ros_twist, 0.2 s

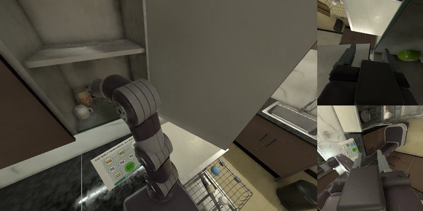R 288 -404 1266, 1 70 -71, -1 -71 -70, 42. L 94 519 1475, 60 0 -80, 1 100 1, 81. Base. Head 60 40. Camera -18 73 1877, 38 66 -64, 87 -50 0

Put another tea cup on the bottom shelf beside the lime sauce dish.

right_twist: {linear: {x: 0.000, y: 0.000, z: 0.000}, angular: {x: 0.00, y: 0.00, z: 0.00}}
right_gripper: {position: 0.042}
left_twist: {linear: {x: -0.003, y: -0.206, z: 0.003}, angular: {x: 0.00, y: 0.00, z: 0.00}}
left_gripper: {position: 0.081}
cmd_vel: {linear: {x: 0.000, y: 0.000}, angular: {z: 0.00}}
head: {pan: 0.00, tilt: 0.00}
